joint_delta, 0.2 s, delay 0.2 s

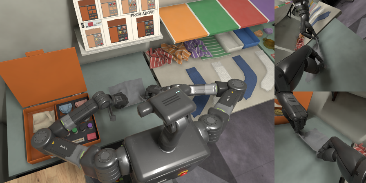R joints 71 63 -87 136 -139 45 -114, 373 -102 864, -3 34 -94, 90 42 12, 0, tips 14 41 126, 17 53 126, 6 45 63, -10 43 56, -22 42 51. L joints 65 48 -71 125 73 -58 -14, 373 59 865, 15 -3 -99, -11 99 -5, 0, tips 15 -37 123, 17 -52 125, 7 -45 63, -10 -43 56, -22 -42 51. Torso joints 250. Base. Camera -114 215 1901, 46 -23 -86, -34 -94 7

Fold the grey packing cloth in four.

R497501495501504496492501t503518494i502483493m500500500r500500500l500500500 L493501498499505502499500t501491497i501508497m500500500r500500500l501500500 B500500500
